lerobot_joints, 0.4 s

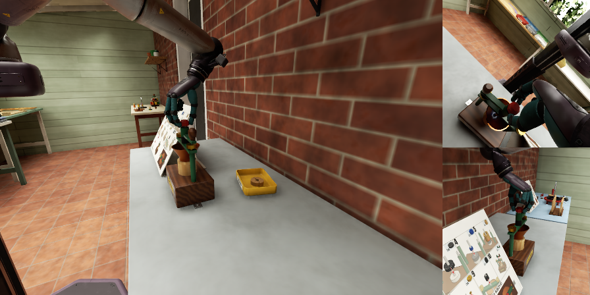R joints 62 82 67 69 -65 107 -167, 442 -283 240, 1 1 -100, -98 18 0, 27, tips 15 25 125, 24 67 126, 6 68 125, -10 41 66, -21 39 60. Torso joints 916. Base. Camera 98 -793 348, 67 68 -31, 71 -71 -2
{"j1.pos": 62.2, "j2.pos": 82.2, "j3.pos": 67.0, "j4.pos": 69.4, "j5.pos": -65.2, "j6.pos": 107.4, "j7.pos": -167.1, "grip.pos": 28, "thumb_x.pos": 15.4, "thumb_y.pos": 25.5, "thumb_z.pos": 124.6, "index_x.pos": 23.9, "index_y.pos": 66.8, "index_z.pos": 126.0, "middle_x.pos": 5.8, "middle_y.pos": 67.9, "middle_z.pos": 125.2, "ring_x.pos": -9.7, "ring_y.pos": 40.6, "ring_z.pos": 65.7, "little_x.pos": -21.3, "little_y.pos": 39.3, "little_z.pos": 59.7, "t1.pos": 916.3, "forward.pos": 0.0, "left.pos": 0.0, "turn_left.pos": 0.0}

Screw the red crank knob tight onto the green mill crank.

{"j1.pos": 61.6, "j2.pos": 81.5, "j3.pos": 66.3, "j4.pos": 70.3, "j5.pos": -66.5, "j6.pos": 107.4, "j7.pos": -169.7, "grip.pos": 9, "thumb_x.pos": 15.4, "thumb_y.pos": 35.6, "thumb_z.pos": 122.2, "index_x.pos": 23.4, "index_y.pos": 58.8, "index_z.pos": 124.1, "middle_x.pos": 5.8, "middle_y.pos": 62.7, "middle_z.pos": 123.7, "ring_x.pos": -9.7, "ring_y.pos": 40.6, "ring_z.pos": 64.7, "little_x.pos": -21.3, "little_y.pos": 39.4, "little_z.pos": 59.1, "t1.pos": 916.4, "forward.pos": -0.1, "left.pos": 0.0, "turn_left.pos": 0.0}
